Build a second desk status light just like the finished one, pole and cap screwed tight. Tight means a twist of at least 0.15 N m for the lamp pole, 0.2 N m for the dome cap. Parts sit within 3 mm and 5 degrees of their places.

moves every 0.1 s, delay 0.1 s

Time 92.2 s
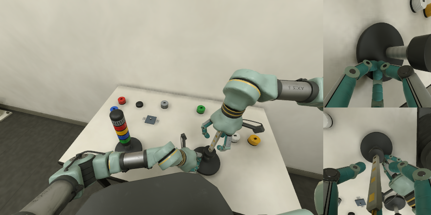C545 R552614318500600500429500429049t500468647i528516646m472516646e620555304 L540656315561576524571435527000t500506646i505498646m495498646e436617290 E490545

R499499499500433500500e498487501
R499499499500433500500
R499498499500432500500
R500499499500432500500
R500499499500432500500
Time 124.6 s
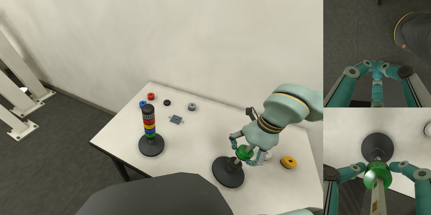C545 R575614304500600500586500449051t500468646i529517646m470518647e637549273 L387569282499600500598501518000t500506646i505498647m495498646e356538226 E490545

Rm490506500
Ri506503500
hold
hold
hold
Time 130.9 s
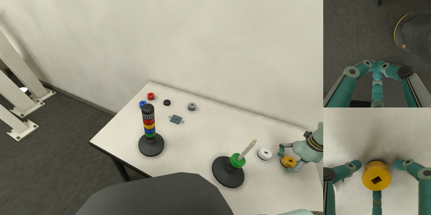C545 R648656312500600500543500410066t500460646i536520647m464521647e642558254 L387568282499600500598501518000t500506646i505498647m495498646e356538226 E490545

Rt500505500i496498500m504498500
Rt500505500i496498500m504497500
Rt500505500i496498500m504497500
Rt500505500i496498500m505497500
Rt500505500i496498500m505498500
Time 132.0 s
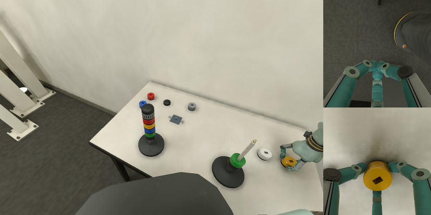C545 R648656312500600500543500410045t500471647i527515647m472516647e642558254 L387568282499600500598501517000t500506646i505498647m495498646e356538226 E490545

Rt500518493
hold
R500494499
R500487499
R499476499e502497489
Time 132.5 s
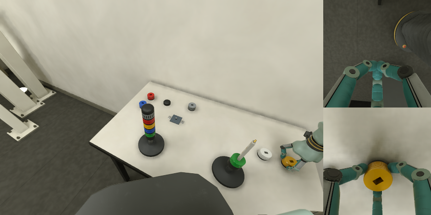C545 R648656312501600500543500410043t500472646i526515646m473516647e642558254 L387568282499600500598501517000t500506646i505498647m495498646e356538226 E490545

R499466499501499501500
R497456499
R494449499500497501500
R490444501500496500500
R487442502500494500500m522486489
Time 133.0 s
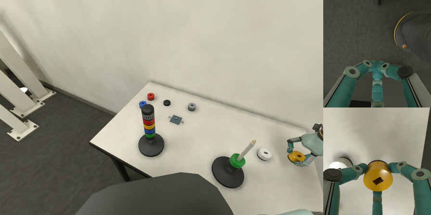C545 R647640312499600501545501411043t500472646i526515646m473516647e643558246 L387569282499600500598501518000t500506646i505498647m495498646e355538226 E490545

R484442502500493500500
R482443501499492500500
R479445501499492500500
R477446501499491500500
R475447501500491500500
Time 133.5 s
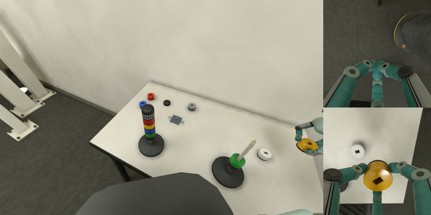C545 R640616313500600501554501416043t500472646i526515646m473516646e644555243 L387569282499600500598501518000t500506646i505498647m495498646e355538226 E490545

R473448502500491500500
R470450502500491500500
R468451503499491500500
R465453503499491500500
R463455505499491500500
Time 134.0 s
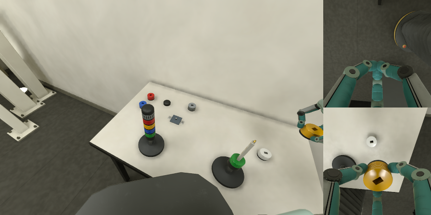C545 R628595314500600501565501424043t500472646i526515646m473516646e644552247 L387569282499600500598501517000t500506646i505498647m495498646e355538226 E490545

R462458505500491500500
R463462505500491500500
R466467504500492500500i479489490m521485490
R471473504500493500500
R477479503500495500500
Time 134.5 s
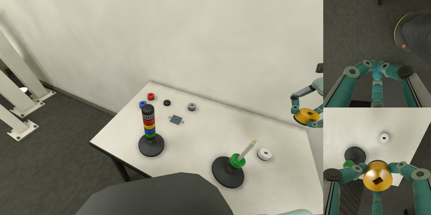C545 R612579317500600500574500433043t500472646i526515646m473516646e642549259 L387569282499600500598501517000t500506646i505498647m495498646e356538226 E490545

R485485502500496501500
R491491500
hold
hold
hold
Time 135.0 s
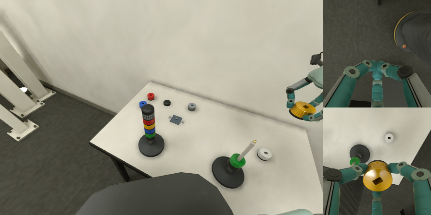C545 R607574318499600500577501436043t500472646i525515646m473515646e640548265 L387569281499600500598501518000t500506646i505498647m495498646e356538225 E490545

hold
hold
hold
R500500499
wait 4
B500501496
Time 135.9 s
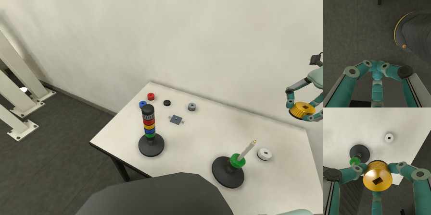C545 R607574318499600500577501436043t500472646i525515646m473515646e640548265 L387569282499600500598501518000t500506646i505498647m495498646e356538225 E490545

Ri480488491m522487490 B500502490
B500504481
B500505472
B500507464
B500509457
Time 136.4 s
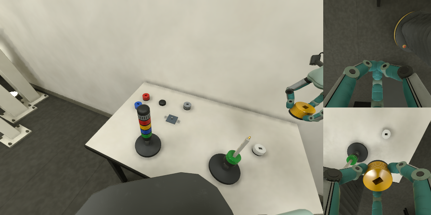C545 R608574316499600500576501435043t500472646i526515646m473516646e640548265 L388569283499600500599501516000t500506646i505498647m495498646e355538225 E490545

B500510449
B501511442
B501513436
B501514430
B500515425
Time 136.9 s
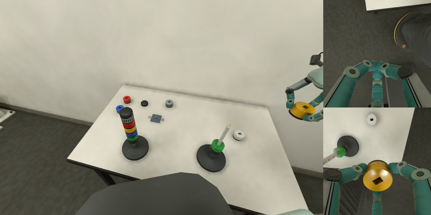C545 R607577317499600500575501434043t500472646i526515646m473516646e637551267 L386572288499600500599501514000t500506646i505498647m495498646e352541230 E490545

B501516420
B501517417
B501517413
B501517411
B501518410
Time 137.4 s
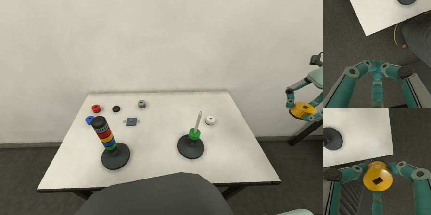C545 R607577316499600500575501433043t500472646i526515646m473516646e637551267 L386572289499600500599501514000t500506646i505498647m495498646e353541230 E490545

B501518409
B501518409
B501518410
B501518412
B501517414
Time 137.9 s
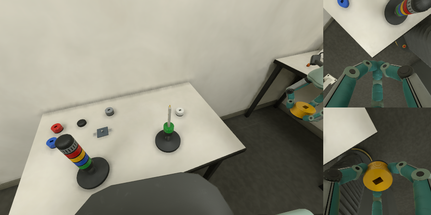C545 R609575321499600500575501434043t500472646i526515646m473516646e640549272 L388570291499600500599501515000t500506646i505498647m495498646e356539231 E490545

B501516417
B501516421
B501515426
B501514431
B501512437
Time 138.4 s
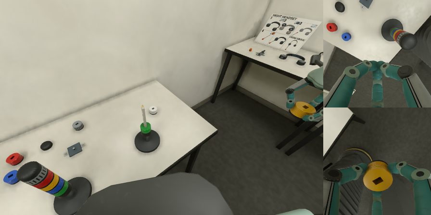C545 R609575322499600500576501435043t500472646i526515646m473516646e640549272 L388570290499600500599501516000t500506646i505498647m495498646e356539231 E490545

B500511443
B500510450
B500508458
B500507466
B500505474
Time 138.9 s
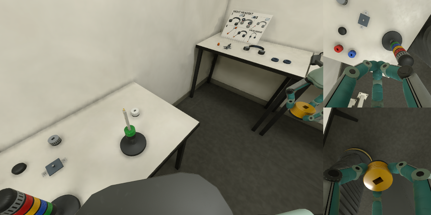C545 R609575320499600500576501435043t500472646i526515646m473516646e640550269 L388571289499600500599501515000t500506646i505498647m495498646e355540232 E490545

B500504482
B500502490
hold
hold
hold
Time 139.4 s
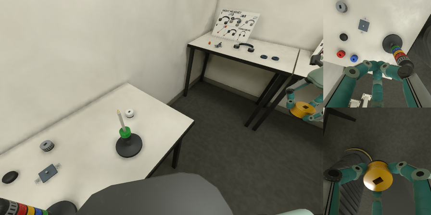C545 R608576322499600500577501436043t500472646i526515646m473516646e640550269 L388571288499600500599501517000t500506646i505498647m495498646e356540232 E490545

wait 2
E511500
E536500
E570500
E601500
E619500
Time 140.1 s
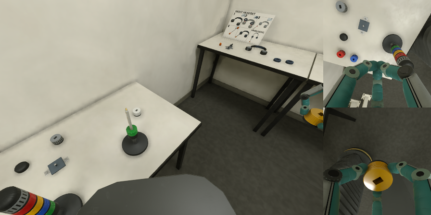C545 R614576314499600500572501431043t500472646i526515646m473516646e642550260 L392571295499600500599501510000t500506646i505498647m495498646e356540241 E496545

E616500
E593500
E558500
hold
hold
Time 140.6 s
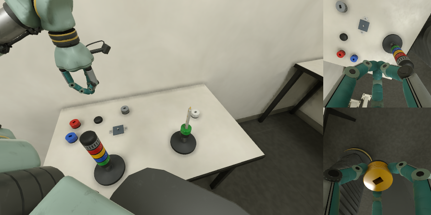C545 R644575249500600501528501404043t500472646i526515646m473516646e641549187 L442570343499600500591501459000t500506646i505498647m495498646e384539314 E527545

hold
hold
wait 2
L493501501500499500500t500472478i464520463m535520464
L486503503t500491491i482510483m518509484
L475507507500497500500t500523501i515491499m485491500
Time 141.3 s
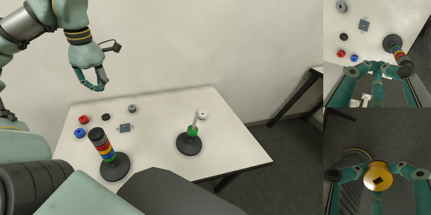C545 R645575240500600501522501402043t500472646i526515646m473516646e638549178 L448570347499600500589501454000t500506646i505498647m495498646e389539322 E528545

L467510509500496499500t500536502i536478501m466479501
L459515512500494499500i536478503m466479503
L455519513500494500500t500523500i525485501m475485501
L454522514500493500500
L455524513500493500500
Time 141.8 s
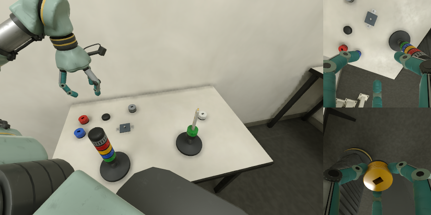C545 R644575240500600501522501402043t500472646i526515646m473516646e638549178 L433576352500600500592500460075t500546647i540477647m461478647e382545314 E528545

L456526512500492500500
L457529510500491500500
L458531509500491500500
L459534508501491501500
L461536506501490501500
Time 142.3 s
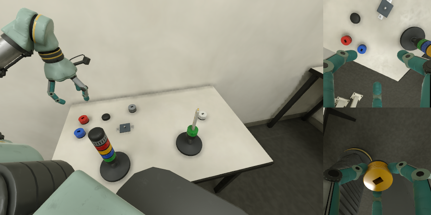C545 R645575240500600501522501402043t500472646i526515646m473516646e638549178 L414589357501600499596499472081t500549647i542476647m458476647e376554304 E528545

L463538505501489501500e492517481
L465541504500488500500
L468542504500488500500
Rt499517493m522485490 L472544504500489500500
L475544503501489500500e497514489
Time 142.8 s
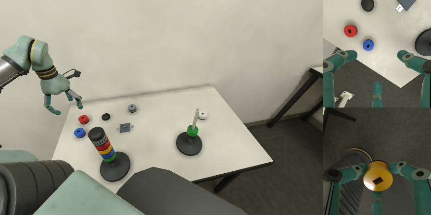C545 R645575240500600501522501402043t500472646i526515646m473516646e638549179 L399606359500600499599500488081t500549647i542476647m458476647e372560296 E528545

L478545502501490500500
L481545501501491500500
L485545500501494500500
L489544500501496500500e500502499
L493538499501497500500
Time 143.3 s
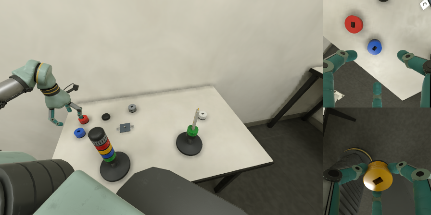C545 R645575240500600501522501402043t500472646i525515646m473515646e638549179 L391626360500600500600500501081t500549647i542476647m458476647e372565293 E528545

L496530499e501493504
L498520498
Rt499517493i481488492m522486490 L499512498
L499505499500500500500
hold
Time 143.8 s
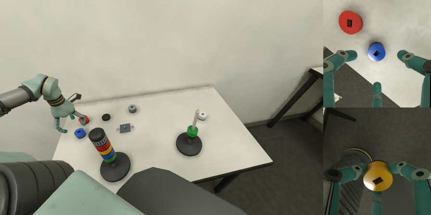C545 R643574237500600501522501402043t500472646i526515646m473515646e637548175 L388637357500600500600500503081t500549647i542476647m458476647e370563290 E528545

hold
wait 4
L501498499
hold
hold
hold
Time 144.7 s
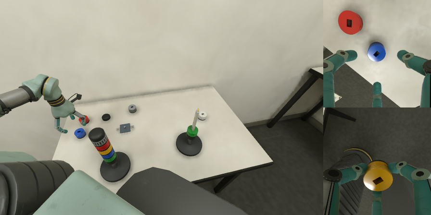C545 R643574237500600501522501402043t500472646i526515646m473516646e637548175 L388637358500600500600500503081t500549647i542476647m458476647e370563291 E528545

L499503499e500496502
L499508498
L498515498e501493506
L499519499
L499524499e504491511
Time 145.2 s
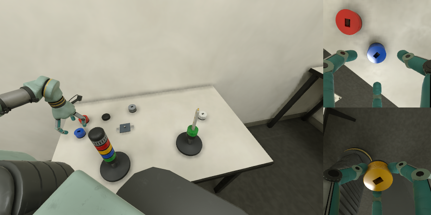C545 R645575240500600501522501402043t500472646i526515646m473516646e638549179 L389641360500600500600500503081t500549647i542476647m458476647e372562294 E528545

L500526499
L499527498e506491515
L500525499
L499522498
L500517499
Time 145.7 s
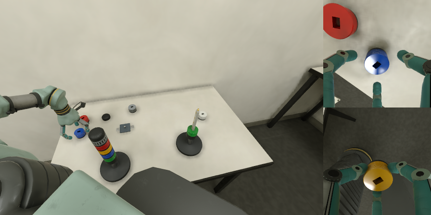C545 R645575240500600501522501402043t500472646i526515646m473516646e638549178 L389653360500600499600500503081t500549647i542476647m458476647e374559300 E528545

L500511498
L500506499
L500503499
hold
hold
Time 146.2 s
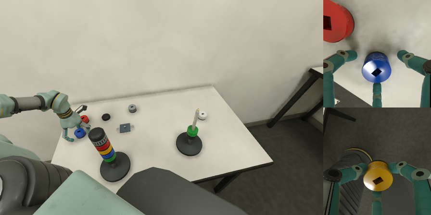C545 R645575240500600501522501402043t500472646i526515646m473516646e638549178 L389658360500600500600500503081t500549647i542476647m458476647e376559303 E528545

hold
Lt500496500i497502500m504502500
Lt500495500i496503500
Lt500495500i496503500m504503500
Lt500495500i495503500m505503500
Lt500495500i495502500
Lt500495500i495502500m505503500
